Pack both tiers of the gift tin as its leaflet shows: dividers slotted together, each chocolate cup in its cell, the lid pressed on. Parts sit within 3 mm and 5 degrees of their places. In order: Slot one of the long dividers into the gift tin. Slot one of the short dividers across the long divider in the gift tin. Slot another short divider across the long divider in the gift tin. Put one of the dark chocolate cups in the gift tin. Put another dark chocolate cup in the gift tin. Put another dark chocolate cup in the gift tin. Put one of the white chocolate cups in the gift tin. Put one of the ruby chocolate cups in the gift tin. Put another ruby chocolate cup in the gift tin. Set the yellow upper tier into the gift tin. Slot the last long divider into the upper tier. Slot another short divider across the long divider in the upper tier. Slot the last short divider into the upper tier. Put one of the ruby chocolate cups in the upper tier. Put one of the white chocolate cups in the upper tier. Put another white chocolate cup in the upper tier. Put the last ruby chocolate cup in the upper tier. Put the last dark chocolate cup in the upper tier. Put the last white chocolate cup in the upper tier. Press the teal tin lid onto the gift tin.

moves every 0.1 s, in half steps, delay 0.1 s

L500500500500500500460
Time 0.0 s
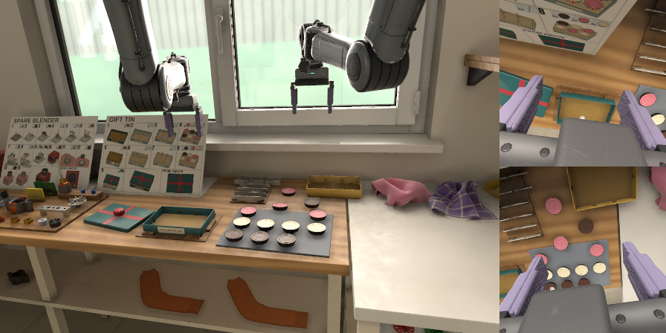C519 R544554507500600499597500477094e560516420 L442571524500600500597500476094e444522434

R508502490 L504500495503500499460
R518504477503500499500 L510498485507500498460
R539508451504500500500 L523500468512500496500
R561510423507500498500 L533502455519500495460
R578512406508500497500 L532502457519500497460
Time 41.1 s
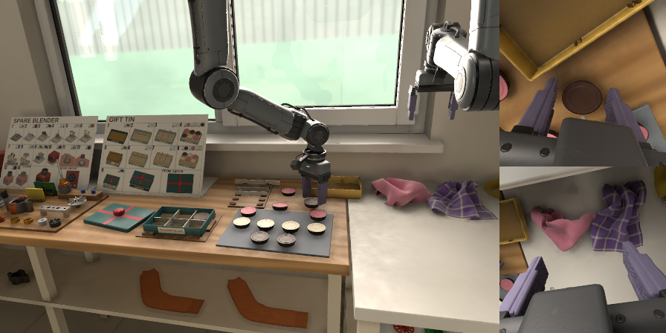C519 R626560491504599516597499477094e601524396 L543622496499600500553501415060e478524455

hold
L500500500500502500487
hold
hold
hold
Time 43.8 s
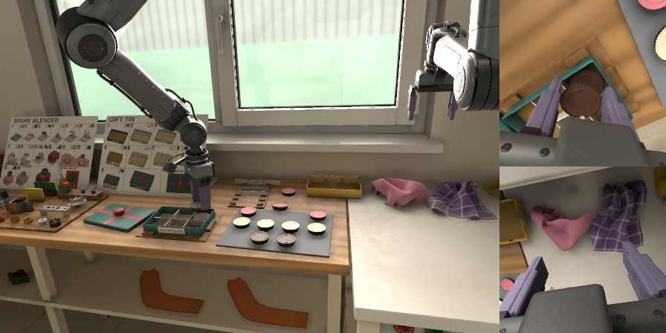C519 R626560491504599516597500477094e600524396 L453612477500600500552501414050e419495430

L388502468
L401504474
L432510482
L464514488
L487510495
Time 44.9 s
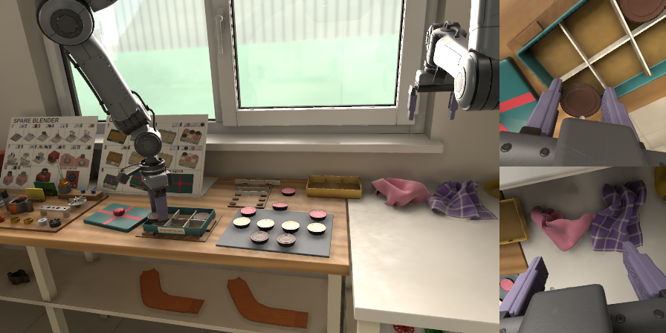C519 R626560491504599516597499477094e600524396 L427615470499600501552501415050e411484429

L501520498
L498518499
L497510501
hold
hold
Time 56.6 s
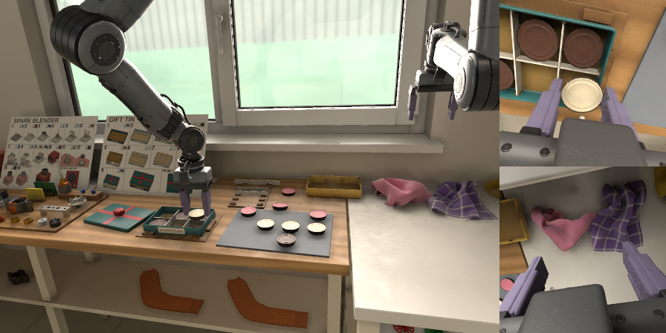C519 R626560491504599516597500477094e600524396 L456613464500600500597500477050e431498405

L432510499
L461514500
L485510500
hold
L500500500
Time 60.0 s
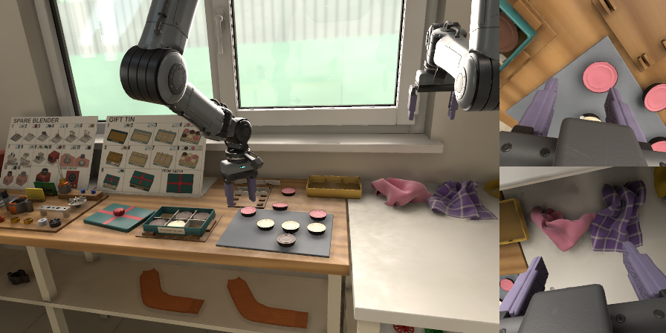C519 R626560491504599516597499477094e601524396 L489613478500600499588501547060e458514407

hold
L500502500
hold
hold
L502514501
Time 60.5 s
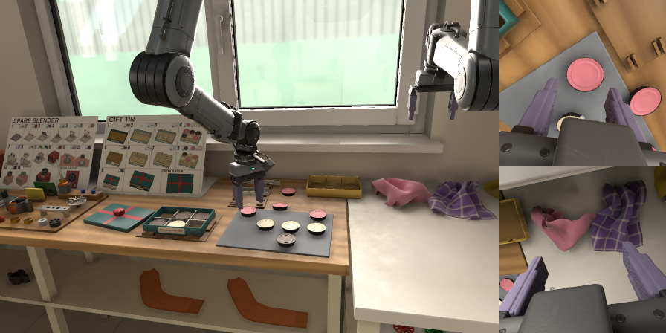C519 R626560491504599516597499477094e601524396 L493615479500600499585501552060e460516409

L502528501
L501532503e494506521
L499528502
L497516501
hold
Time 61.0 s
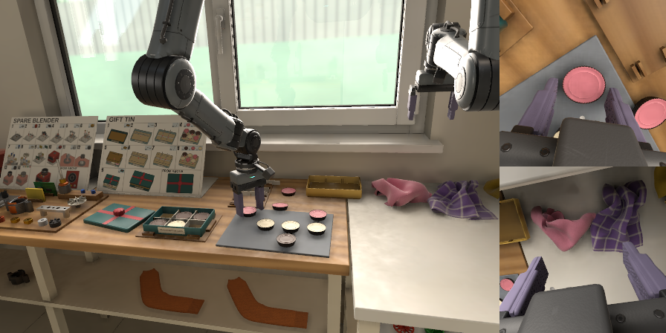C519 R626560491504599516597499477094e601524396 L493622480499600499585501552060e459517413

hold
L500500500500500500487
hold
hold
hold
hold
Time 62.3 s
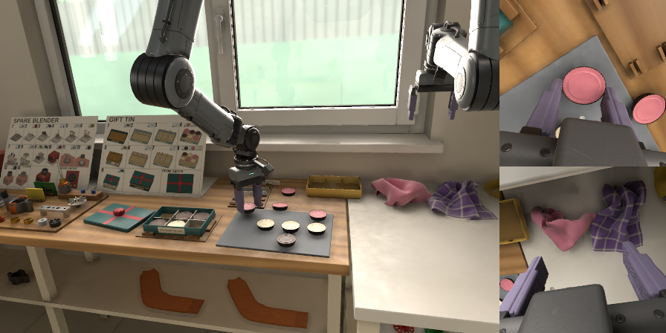C519 R626560491504599516597499477094e600524396 L492617480500600500585501552050e459517411

L412476493
L390490491
L381496491e484488485
L377498494
L373498499
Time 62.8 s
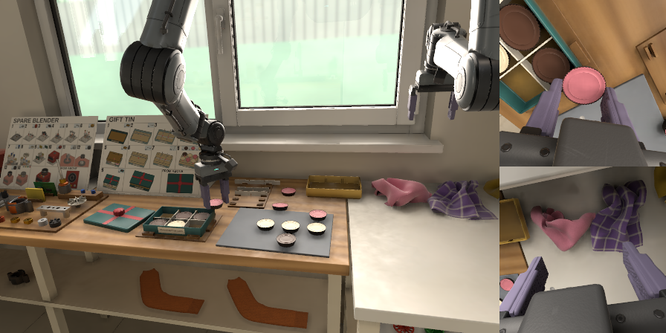C519 R626560491504599516597499477094e600524396 L468613478500600500585500552050e457513404

L377498501
L385498502
L396500502
L426508501e466492521
L459514501
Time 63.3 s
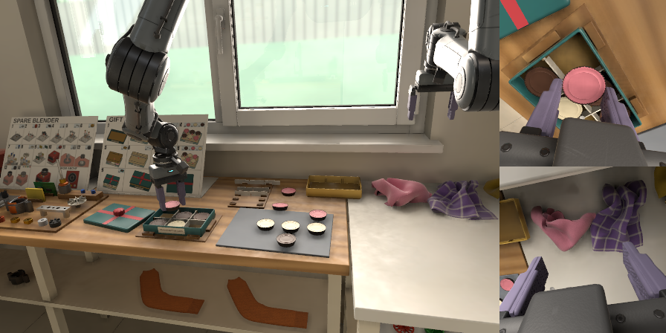C519 R626560491504599516597500477094e600524396 L436613478500600500585500552050e449512409

L483510500
hold
hold
hold
L501510503
L502520505
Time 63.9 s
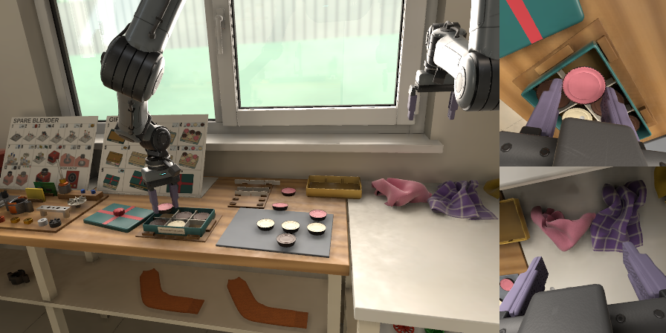C519 R626560491504599516597499477094e600524396 L430615478500600499585501552050e446511411

L502522505
L499520502
L498514499
hold
hold
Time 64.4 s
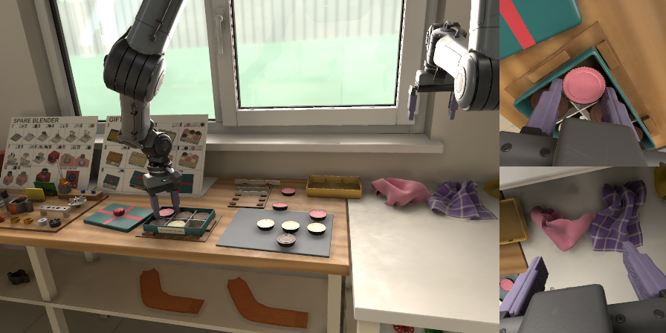C519 R626560491504599516597499477094e601524396 L430620479500600499585501552050e446512414

L502500501
L504500501500500500504
hold
hold
hold
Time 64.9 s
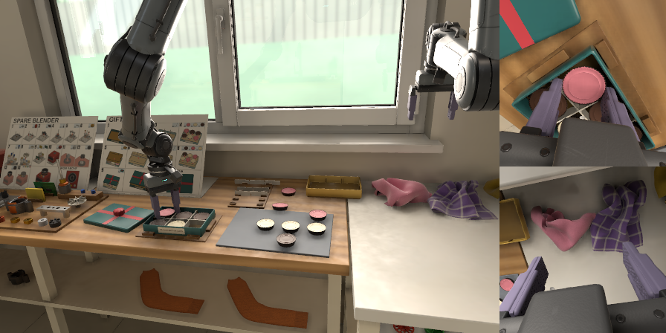C519 R626560491504599516597499477094e600524396 L430620479500600499585501552053e446512414

L500498500
L502486501
L507474503500500500506
L536472506
L570478513497500501500
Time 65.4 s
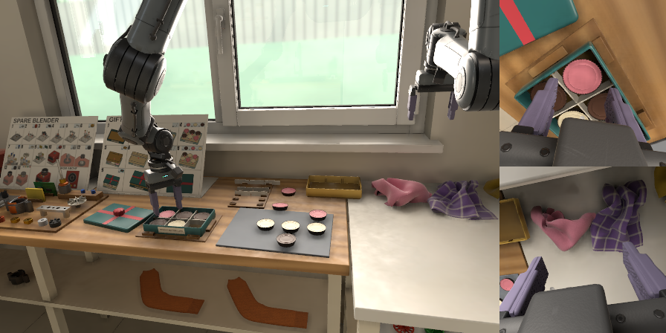C519 R626560491504599516597500477094e600524396 L432616479499600500585501552060e446512412

L601490516493500502500
L620498522492500503500
L629502521492500503500
L632500520491500501500
L632498520491500501500
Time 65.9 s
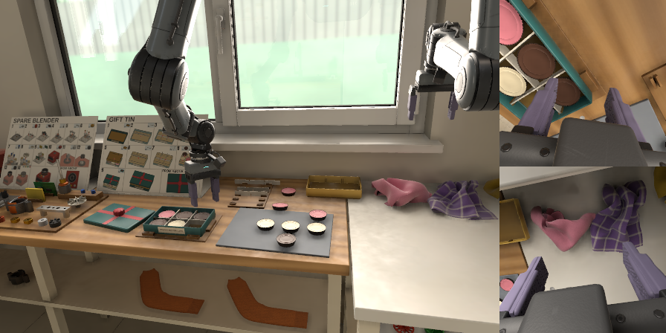C519 R626560491504599516597499477094e601524396 L459614484497600494585505552060e457516412

L631496522493500502500
L629496521492500503500
L627500520492500503500
L622502523493500502500
L611504523493500502500
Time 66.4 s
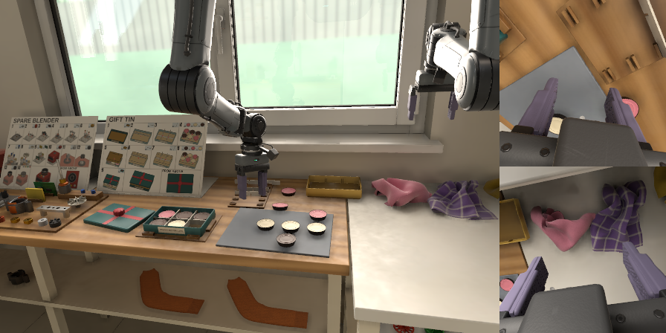C519 R626560491504599516597499477094e601524396 L498613490495599486585512551060e468522422

L581512517496500500500
L546518508496500499500
L519512501498500499500
hold
hold
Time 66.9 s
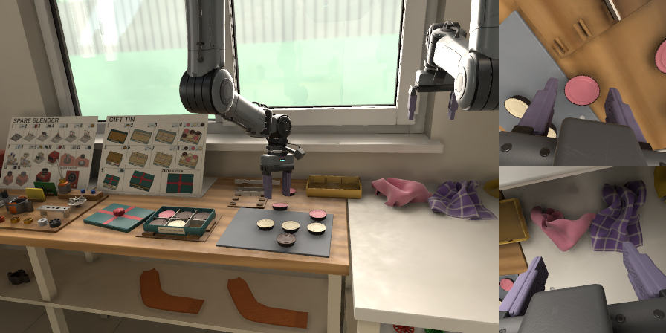C519 R626560491504599516597499477094e601524396 L514616493494598482585514551060e476525433

L498500499
L500502500
L501514498e494500510
L500526496e492502516
L500532494e496502516
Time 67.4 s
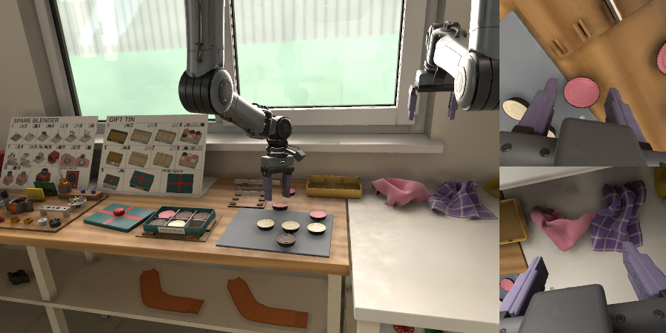C519 R626560491504599516597499477094e600524396 L514618493494598482585514551060e475525434

L503530493e499500513
L502518494e499500508
hold
hold
L500500500500500500487
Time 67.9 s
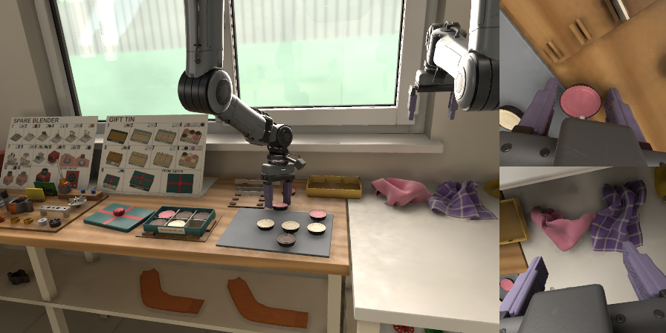C519 R626560491504599516597499477094e601524396 L514623491495598482585514551060e474525437

hold
hold
hold
hold
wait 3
L498482499
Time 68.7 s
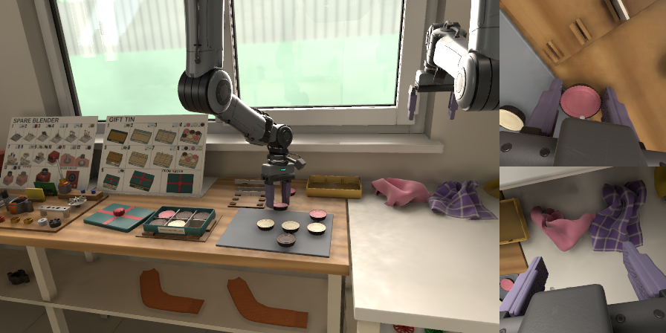C519 R626560491504599516597499477094e601524396 L514623491495598482585514551050e474525437

L493464497
L467460485503500499500
L439462469505500498500
L407472457507500498500
L388484451507500498500
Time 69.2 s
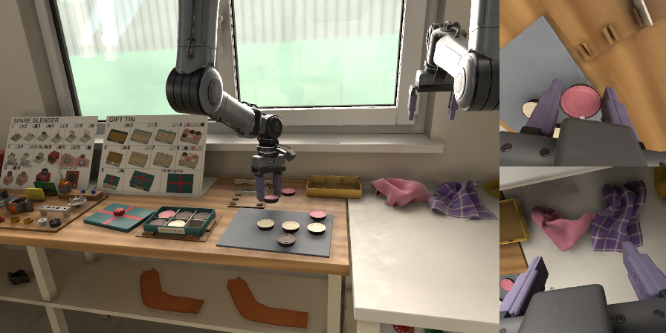C519 R626560491504599516597499477094e600524396 L507615488496599485585512551050e470524427

L379492448510500497500
L381496447510500497500e437456430
L382500445510500497500
L384502445510500497500
L392500447510500497500
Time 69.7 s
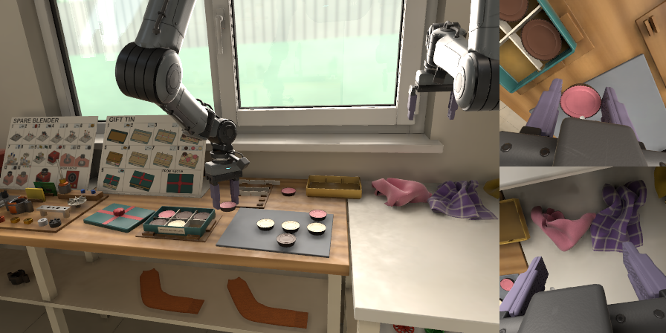C519 R626560491504599516597500477094e600524396 L472613473498600494585505552050e455513406

L403498453509500499500
L432506466506500500500
L461514480
L485512494
L494504500
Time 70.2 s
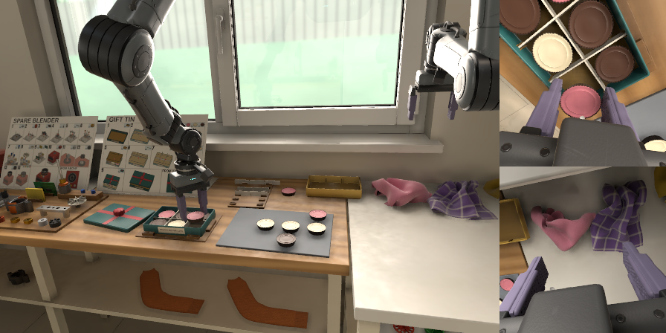C519 R626560491504599516597499477094e600524396 L453614463499600500585501552050e445503397

hold
hold
L498510499
L497520501501500498500
L499522502
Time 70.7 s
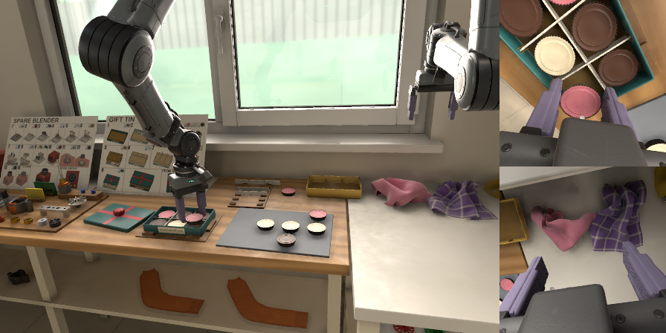C519 R626560491504599516597499477094e600524396 L452616463499600500585501552050e445503398

L501518498
L501510498
hold
hold
L500500500
L500500500500500500515
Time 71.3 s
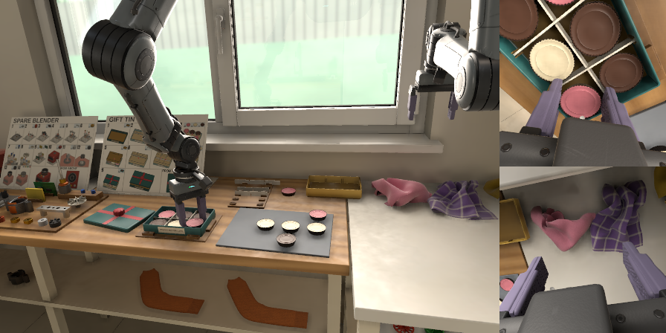C519 R626560491504599516597499477094e601524396 L452619463500600500585500552050e445505399

L500500500500500500504
hold
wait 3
L500498500
L500484500
L504468500500504500490
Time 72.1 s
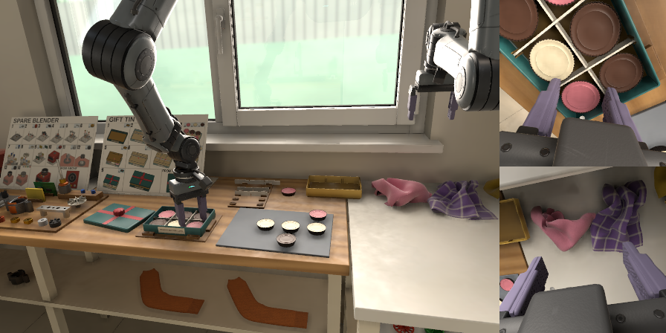C519 R626560491504599516597499477094e600524396 L452619463500600500585500552054e445504399

L533464513500522500472e482490502
L571466528500546500500
L600478540500564500500
L621490542500574500500
L630496547500578500500
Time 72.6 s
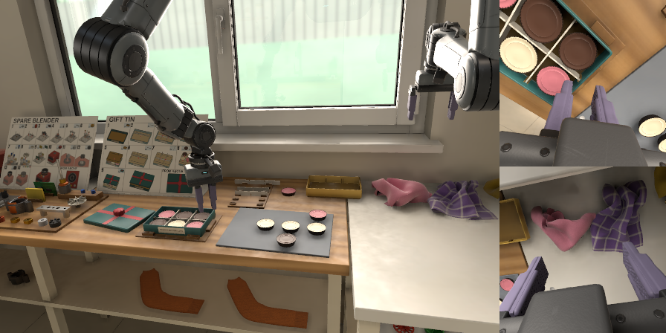C519 R626560491504599516597499477094e601524396 L466611468500600500597500523026e441504403

L626498550500578500500
L622500550500578500500
L621498548500578500500
L620496550498578499500
L622494550498578499500
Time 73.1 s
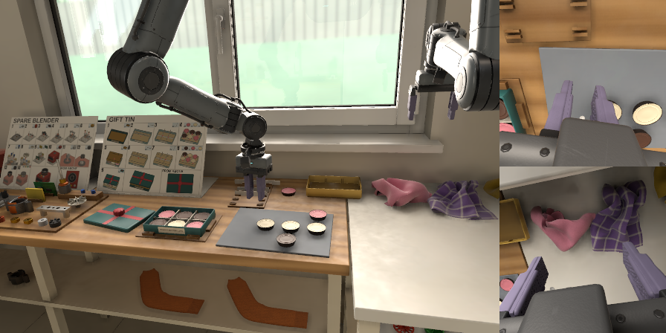C519 R626560491504599516597499477094e601524396 L497610480499600501590501457026e445515427

L623496549501578498500
L622498544501578498500
L623496547498576499500
L628494551498576499500
L625494549500574500500
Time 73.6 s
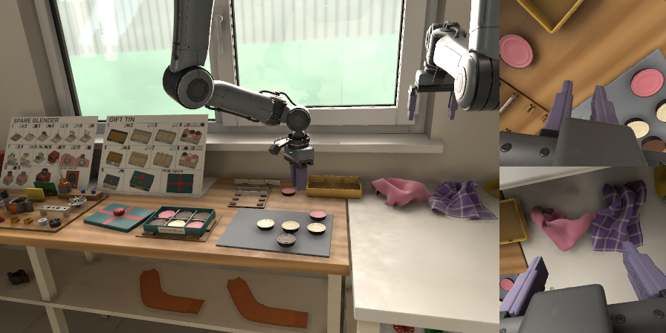C519 R626560491504599516597499477094e601524396 L530610494500600501536501407026e466523454

L612496544500568500500
L581506530500548500500
L546514514500528500500
L518512503500512500500
L506504502501504498500
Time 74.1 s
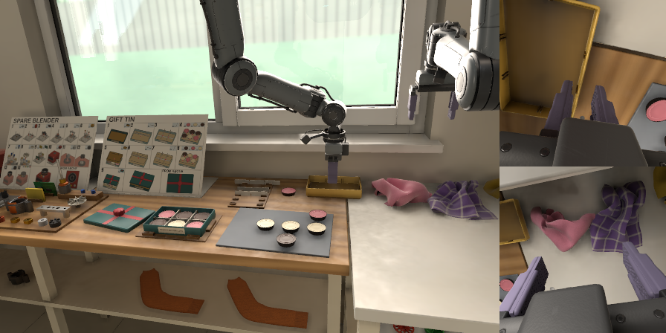C519 R626560491504599516597499477094e601524396 L560610505499600500477500403026e490519473

hold
L498500499
hold
L499510497
L498522499500498500500
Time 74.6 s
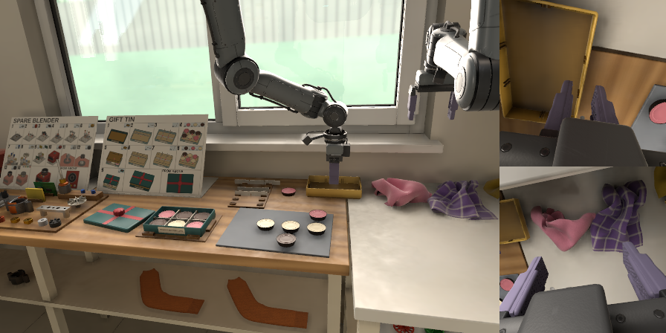C519 R626560491504599516597499477094e600524396 L561611506500600501475501403026e490519474

L498534499
L498540499
L498534499
L499524502
L499512502
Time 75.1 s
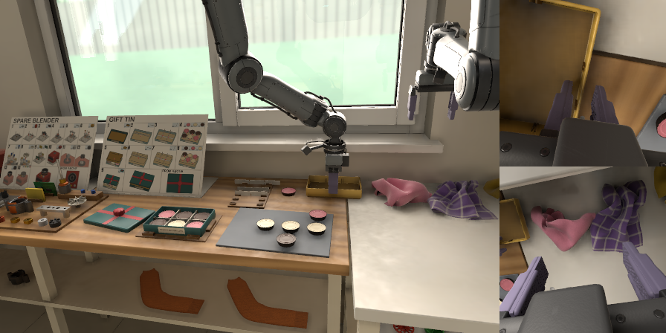C519 R626560491504599516597499477094e601524396 L560619505500600501476501403026e493518475

L500504500
hold
L500500500500500500474
hold
hold
hold
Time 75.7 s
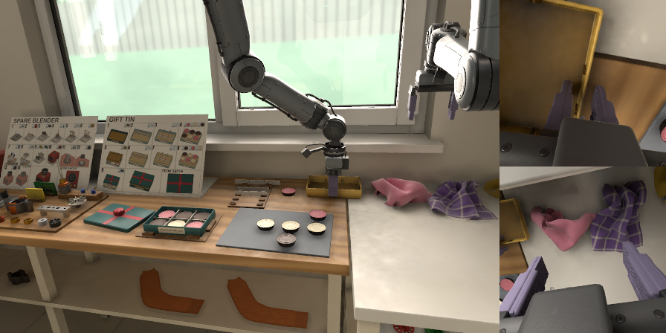C519 R626560491504599516597499477094e600524396 L560621506500600501476501403026e494518475

hold
hold
hold
hold
L498486499
L490470494
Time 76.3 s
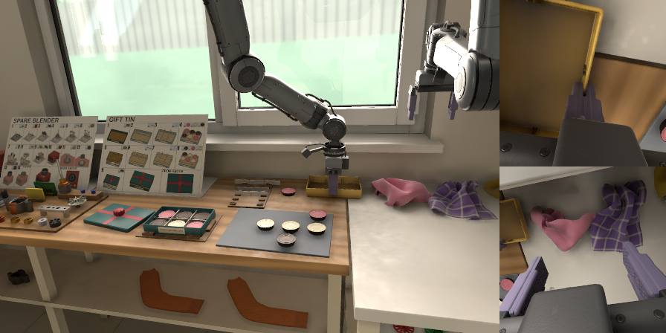C519 R626560491504599516597499477094e600524396 L560621506500600501476501403002e494518475

L457458483
L424456470
L400468458
L392482453
L388492456
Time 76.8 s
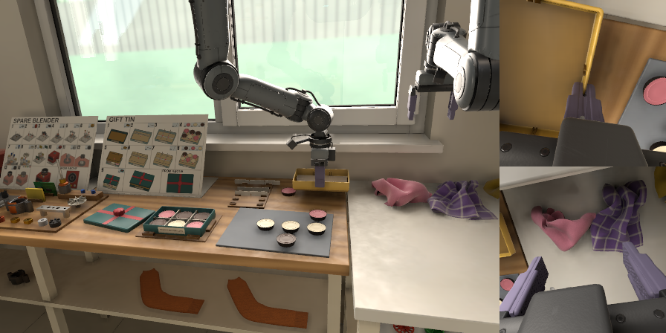C519 R626560491504599516597500477094e600524396 L545611499500600501476501403002e474521468

L384494461e393478473
L382498462
L382500462
L382498455
L383494454
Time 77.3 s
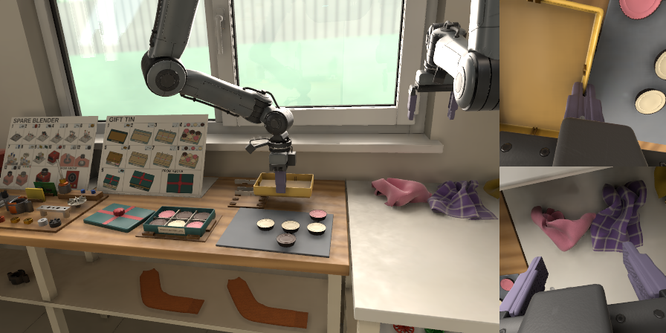C519 R626560491504599516597500477094e600524396 L513610488500600501476501403002e444514460

L384494456
L383496458
L385496454
L384494450
L384496450
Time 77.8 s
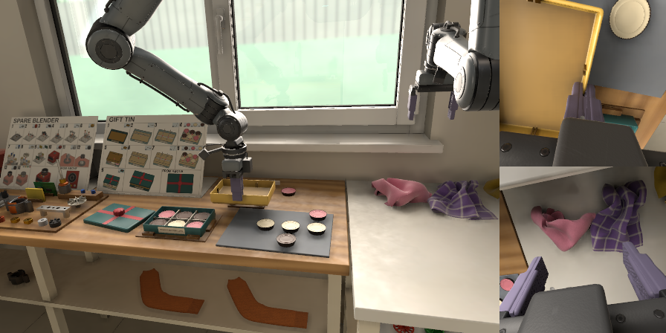C519 R626560491504599516597500477094e600524396 L484609477500600500476501403002e419495454

L385498452
L392498457
L403498462
L431508473
L463518485
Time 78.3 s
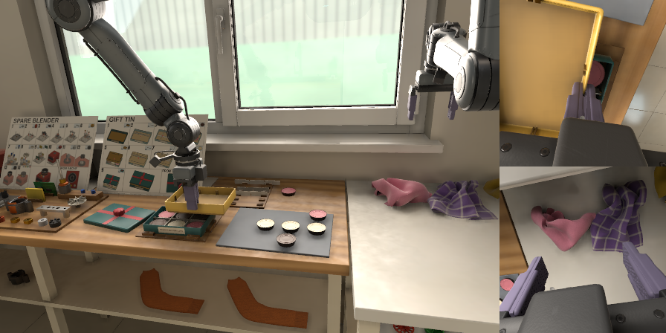C519 R626560491504599516597500477094e600524396 L451608463500600501476501403002e407476452

L487514495
hold
L499500502
hold
hold
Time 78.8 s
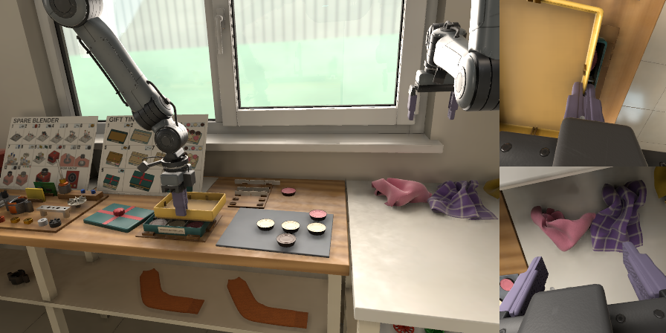C519 R626560491504599516597499477094e600524396 L446611461500600500476500403002e406476451

hold
L483502495
L466504489
L458506486
L463508485
L478508491
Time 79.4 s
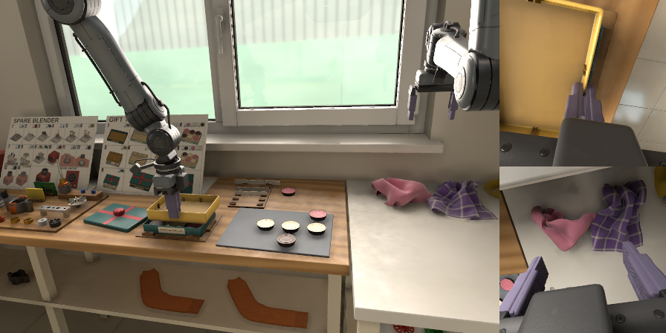C519 R626560491504599516597499477094e600524396 L440612459500600501476501403002e406474451

L491506496502498501500
L502510501
L502514501
hold
hold
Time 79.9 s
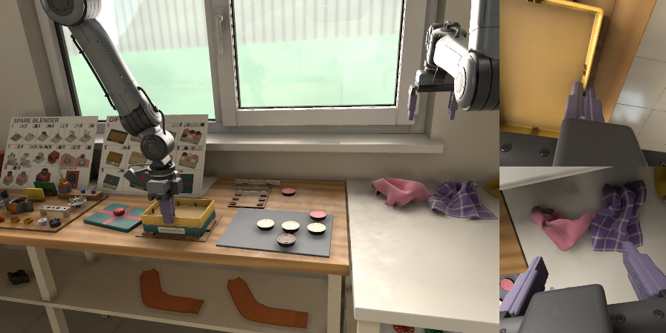C519 R626560491504599516597499477094e600524396 L437615458500600501476501403002e406476450

hold
L500500500
hold
hold
hold
L500500500500500500514
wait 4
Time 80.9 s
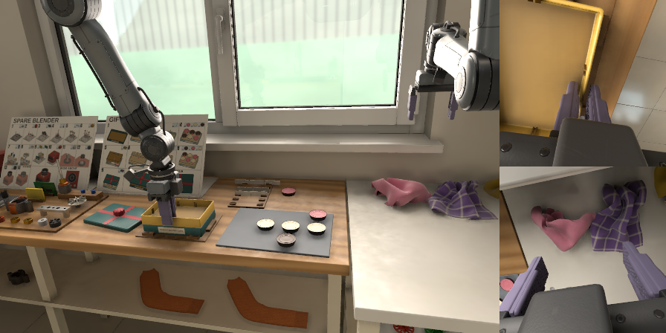C519 R626560491504599516597499477094e600524396 L437614458500600501476501403016e406475450

hold
hold
L500488500
L500474500500500500510
L507468514
L522468532501500498500
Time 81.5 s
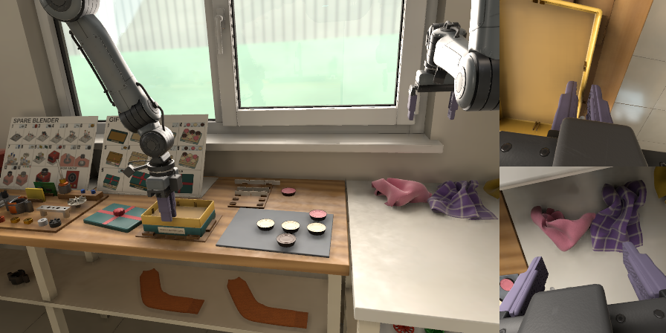C519 R626560491504599516597499477094e600524396 L437611458500600501476501403016e405473451

L545478561503500499500
L562490587504500500500
L574498600507500498500
L575498605507500498500
L575498605507500498500
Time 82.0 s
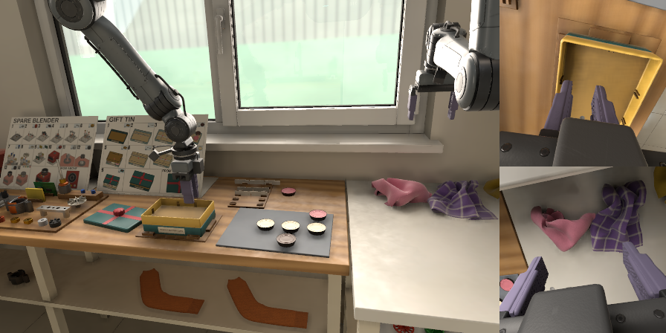C519 R626560491504599516597499477094e601524396 L452607479501600505477506403026e407476455

L575498605507498498500
L575498603505498498500
L575500603505500498500
L576502606506500500500
L577506604506500500500
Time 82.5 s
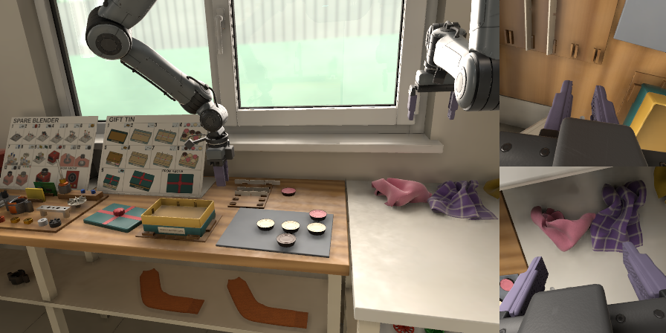C519 R626560491504599516597499477094e601524396 L473607508503599511477512403026e418492462

L577508604507500498500
L573506604507500498500
L569512596507498498500
L564522583507498498500
L543528554
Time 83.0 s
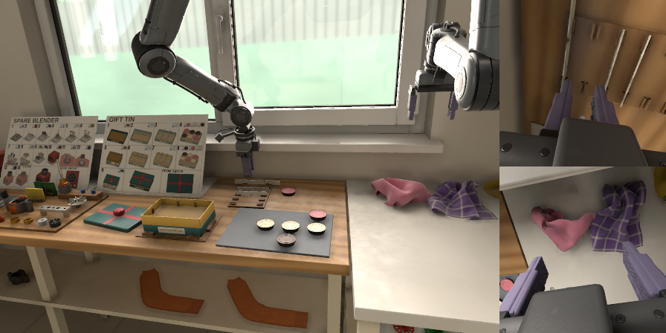C519 R626560491504599516597499477094e601524396 L494609536504598517478518404026e439505475

L522528526
L505520509
L499508502
hold
hold
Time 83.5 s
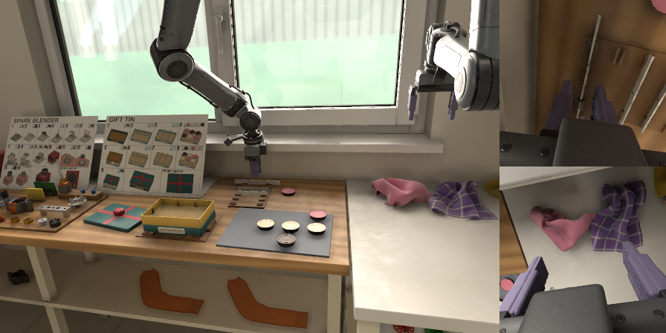C519 R626560491504599516597499477094e601524396 L498614541504598518478519404026e449508480

hold
hold
L500516500
L500532500
L502538501
L503532503
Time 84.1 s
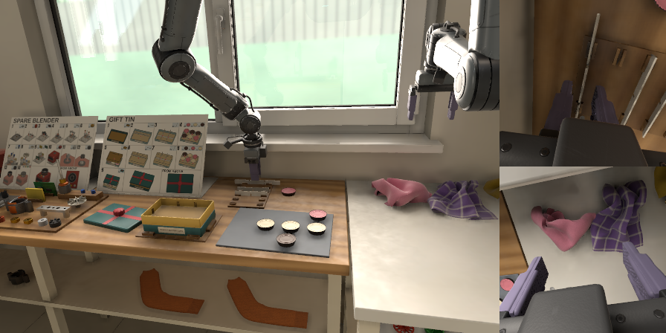C519 R626560491504599516597499477094e600524396 L498618541504598518478519404026e451509480

L502518505
hold
hold
L498500499502500501474
hold
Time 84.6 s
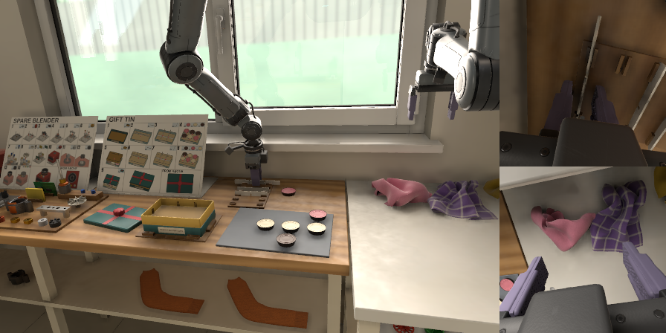C519 R626560491504599516597499477094e601524396 L498622542504598519478519404026e455510481

hold
hold
hold
hold
hold
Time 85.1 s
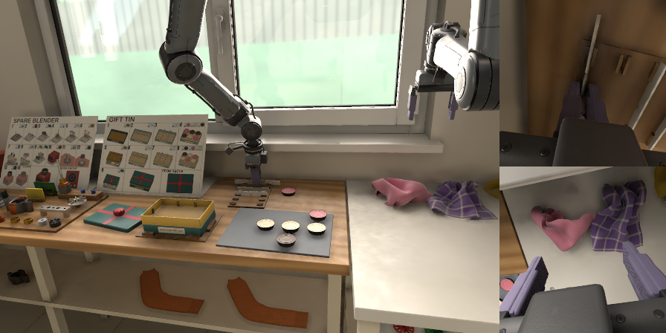C519 R626560491504599516597499477094e600524396 L498622542504598519478520404009e454510481

hold
hold
hold
L501484498
L498466495498500499500
L478452479496496499500
